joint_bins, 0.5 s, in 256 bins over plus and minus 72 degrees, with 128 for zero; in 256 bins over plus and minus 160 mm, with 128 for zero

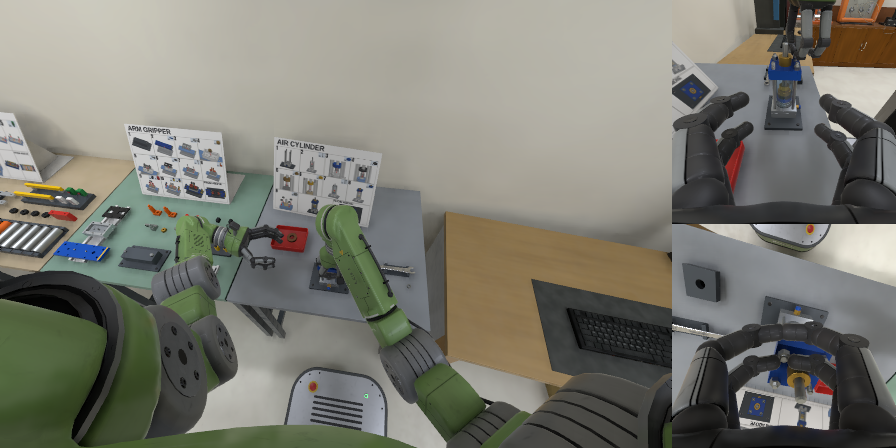R joints -37 -5 47 72 118 150 50, 418 54 153, 1 0 -100, -26 97 0, 0, tips 18 -5 129, 18 4 129, -18 11 131, -18 -12 131. L joints 39 17 41 11 134 -165 41, 461 258 160, 0 -97 -26, -100 0 0, 72, tips 18 44 147, 18 -44 147, -18 -43 147, -18 44 146. Torso joints 818. Base. Camera 105 12 835, 58 8 -81, 14 -99 0

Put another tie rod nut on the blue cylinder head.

128 128 128 128 128 128 128 30 128 108 139 128 157 146 128 154 146 128 103 145 128 127 129 128 128 128 128 145 128 128 128 128 128 128 128 128 128 128 128 128 128 128 128 128
